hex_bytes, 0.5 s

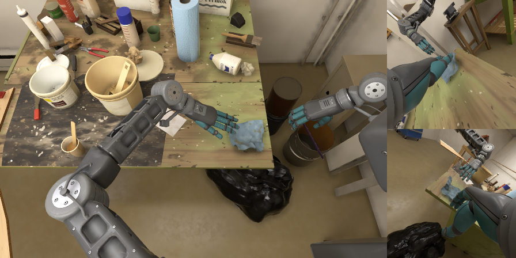R 360 709 369, -7 100 0, -100 -7 -4, 65, tips 15 7 124, 21 86 125, 4 87 125, -13 88 122. L 20 727 376, 9 99 8, -98 7 20, 29, tips 56 -104 74, 27 -143 97, 5 -153 102, -18 -147 96. Base. Camera 1587, -3 89 46, 100 4 0

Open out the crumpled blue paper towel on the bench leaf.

7EF82A7E38527FD8015538008008008008008008008008008008008006FA6649EF87B855B34B32800800800800800800800800800800800800800800800
